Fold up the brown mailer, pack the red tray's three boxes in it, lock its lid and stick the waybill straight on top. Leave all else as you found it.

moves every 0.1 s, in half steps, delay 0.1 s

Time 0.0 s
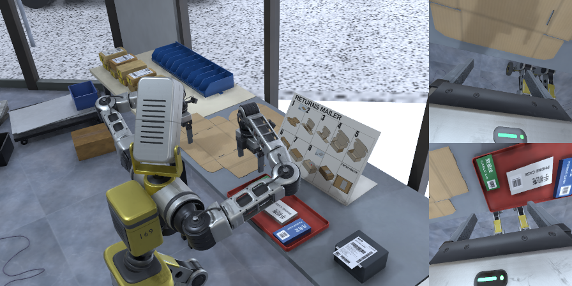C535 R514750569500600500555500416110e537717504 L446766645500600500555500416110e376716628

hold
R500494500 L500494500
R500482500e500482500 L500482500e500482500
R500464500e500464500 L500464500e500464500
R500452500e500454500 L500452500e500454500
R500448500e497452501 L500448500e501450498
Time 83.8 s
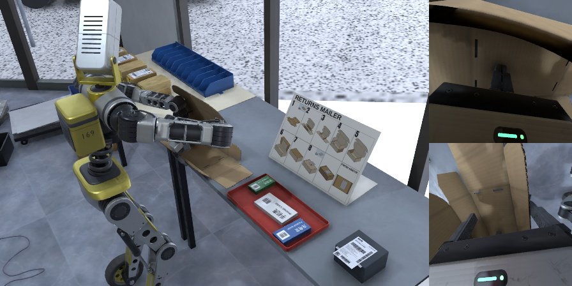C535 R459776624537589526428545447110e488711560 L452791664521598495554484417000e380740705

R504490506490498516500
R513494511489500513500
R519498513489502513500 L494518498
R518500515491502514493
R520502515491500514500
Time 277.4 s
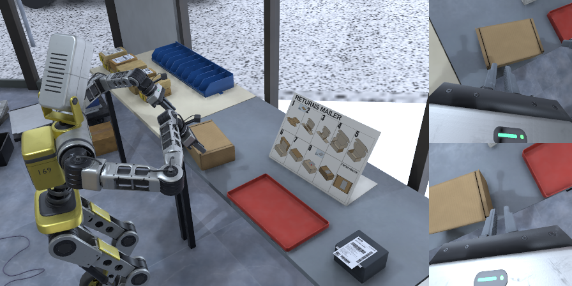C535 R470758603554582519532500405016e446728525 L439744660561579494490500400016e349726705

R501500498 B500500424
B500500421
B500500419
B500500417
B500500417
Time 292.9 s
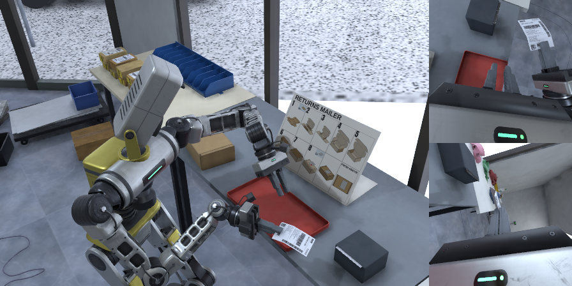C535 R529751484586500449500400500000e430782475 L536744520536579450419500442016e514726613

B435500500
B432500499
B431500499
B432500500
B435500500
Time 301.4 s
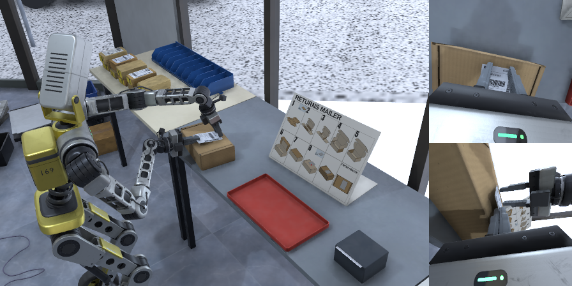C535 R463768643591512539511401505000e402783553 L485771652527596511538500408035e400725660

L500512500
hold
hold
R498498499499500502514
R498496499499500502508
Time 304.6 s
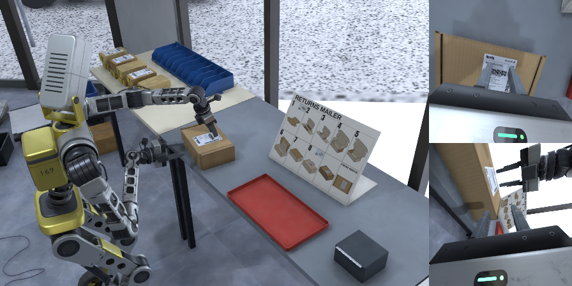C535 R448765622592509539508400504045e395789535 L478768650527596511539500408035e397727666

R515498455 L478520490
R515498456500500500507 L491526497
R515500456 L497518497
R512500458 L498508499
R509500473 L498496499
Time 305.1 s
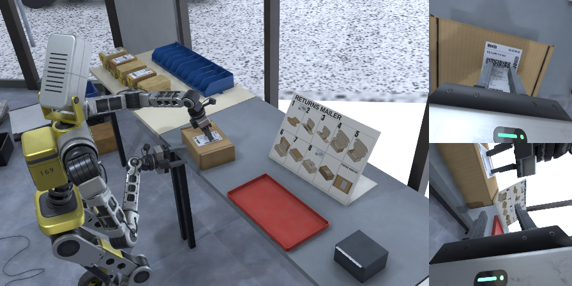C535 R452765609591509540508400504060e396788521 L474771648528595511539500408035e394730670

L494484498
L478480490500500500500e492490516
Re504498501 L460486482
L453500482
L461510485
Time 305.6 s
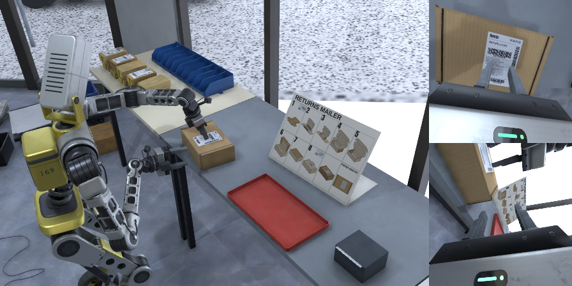C535 R452765608591509539508400504060e397788520 L468768645527596512539500408035e392729673

L478520490
L491524495
L498518499
L500508500
L498496499
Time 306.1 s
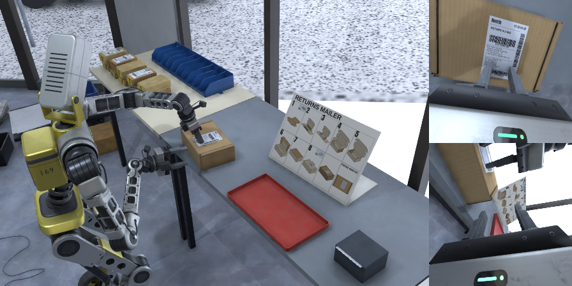C535 R452765608591509539508400504060e397788520 L464771644528595511539500408035e389732676

L496480499
L494458498
L492448497
L494466498
hold
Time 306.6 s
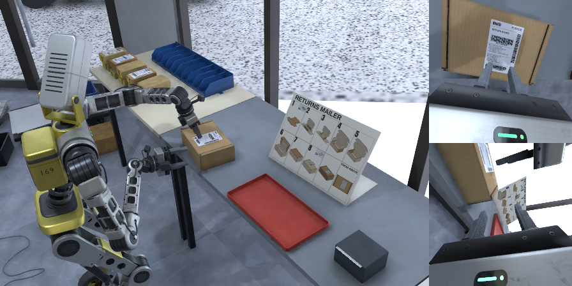C535 R452765608591509539508400504060e397788520 L462763643527596511539500408035e390729676

hold
L500500500
hold
R498500499
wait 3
R505496485499500502510 L482486517501500498515
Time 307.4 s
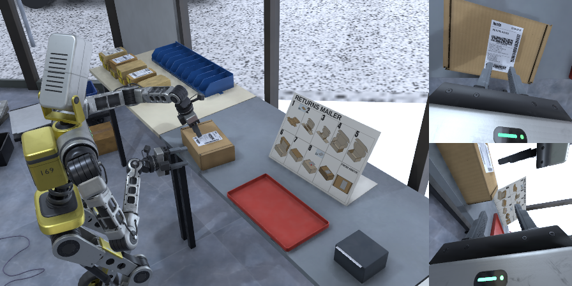C535 R452765608591509539508400504060e397788520 L462762643527596511539500408035e390728676

R510490470499500504520 L462472531501500496530
R512486464499500504500 L453466539501500496500
R512486464499502504510 L455468540501500496515
R512486466499502504500 L457466540501500496500
R512486466497500503510 L455466540503500497516
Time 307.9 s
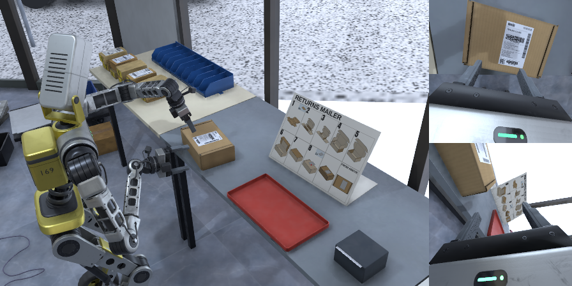C535 R454762601591512539511401504090e398787514 L453756651530595512538500408080e382727685

R514486465496500505500 L456466538503500497500e458484537
R514486465498500506510 L455466540501500496515
R512486466499500504500 L455466540501500496500e452480535
R511488468499500504500e511480468 L456468536501500496500e451470532
R507492479 L473480523
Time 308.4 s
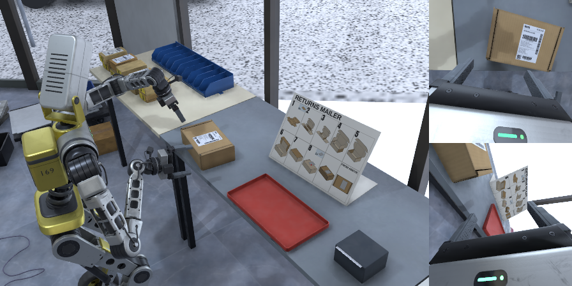C535 R458759591591516539515401507110e401784507 L441747661534593514538500408110e370723695

hold
L500502500
hold
R500500500
hold
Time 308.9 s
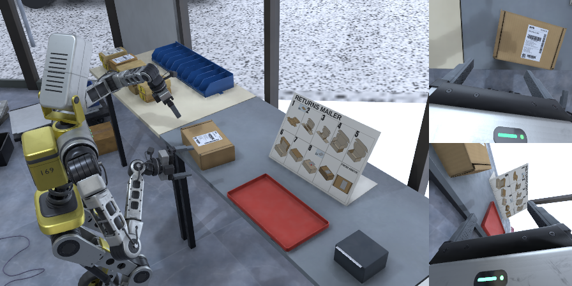C535 R458758589590518539516402507110e402782504 L438744664535593514538500408110e366721697

hold
hold
hold
hold
hold
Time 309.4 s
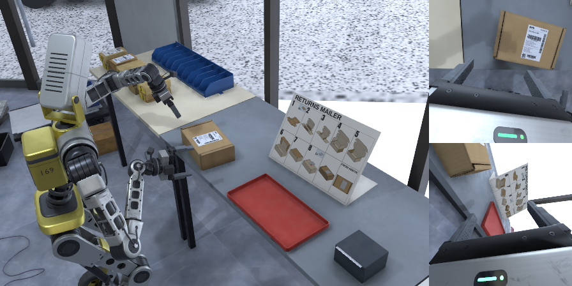C535 R458758589590518539516402507110e402782504 L438744664535593514538500408110e366721697

done
